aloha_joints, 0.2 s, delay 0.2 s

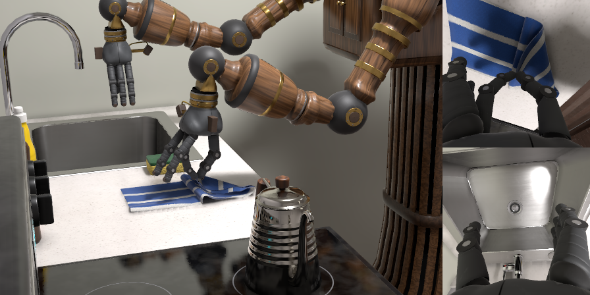R joints 52 0 61 0 -113 -90, 699 -237 130, 0 0 -100, 0 100 0, 126, tips 0 -75 145, 23 74 147, 0 74 147, -23 74 147. L joints 26 1 92 1 -111 15, 601 245 54, 12 1 -99, -96 -26 -12, 0, tips 0 8 146, 23 -87 141, 0 -8 148, -23 -85 142. Torso joints 857. Camera 938 1718 570, -25 -92 -29, -96 27 -3
[0.457, 0.017, 1.607, 0.011, -1.940, 0.258, 0.00, 0.000, 0.008, 0.146, 0.023, -0.087, 0.141, 0.000, -0.008, 0.148, -0.023, -0.085, 0.142, 0.903, 0.000, 1.060, 0.000, -1.964, -1.570, 1.00, 0.000, -0.075, 0.145, 0.023, 0.074, 0.147, 0.000, 0.074, 0.147, -0.023, 0.074, 0.147, 0.857]

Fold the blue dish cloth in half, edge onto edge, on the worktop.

[0.453, 0.022, 1.617, 0.018, -1.940, 0.269, 0.00, 0.000, -0.007, 0.139, 0.023, -0.079, 0.145, 0.000, 0.013, 0.138, -0.023, -0.078, 0.145, 0.904, -0.001, 1.058, -0.001, -1.963, -1.570, 1.00, 0.000, -0.075, 0.145, 0.023, 0.074, 0.147, 0.000, 0.074, 0.147, -0.023, 0.074, 0.147, 0.857]
